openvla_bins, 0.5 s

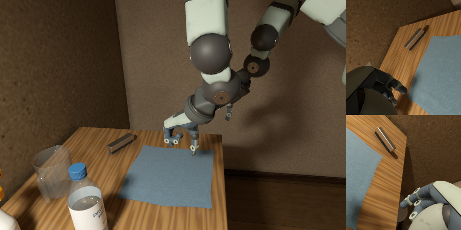R 149 0 790, 3 89 45, -84 -22 49, 32, tips 13 9 105, 13 71 105, 5 37 62, -9 34 56. L 20 77 579, 3 89 45, 82 23 -52, 31, tips 13 -9 104, 13 -69 105, 5 -37 62, -9 -33 56. Camera 504, -2 -89 -45

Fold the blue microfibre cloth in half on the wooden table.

120 151 132 126 99 113 46 128 130 128 128 123 128 129 128 128 128 127 128 150 157 144 125 96 111 70 128 126 128 128 132 128 128 128 128 128 128 127
